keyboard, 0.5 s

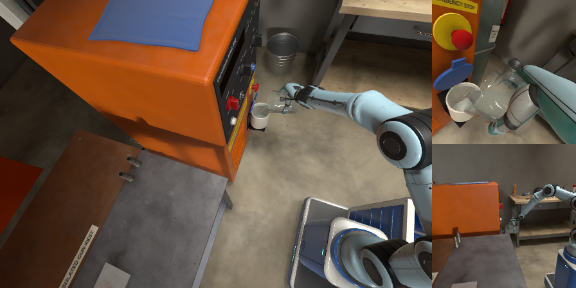R 236 942 612, -18 98 4, 4 -4 100, 103, tips 18 -3 148, 24 120 150, 5 116 149, -15 114 145, -33 114 127. Camera 1581, -12 92 38, 99 13 0

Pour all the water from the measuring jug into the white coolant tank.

> a7 r4 l5 x15
